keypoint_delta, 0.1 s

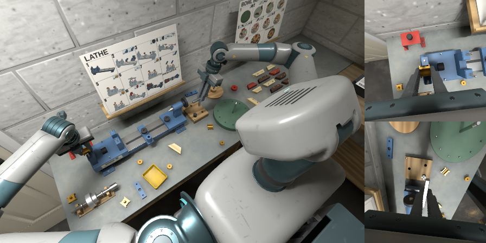R 109 737 676, -22 97 -14, 57 1 -82, 12. L -411 746 371, -14 97 22, 82 -1 57, 31. Base. Camera 926, 1 82 58, 100 -1 0

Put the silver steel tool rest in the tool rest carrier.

R465493455507500487494499507 L500500500474500483525500518 B500500500
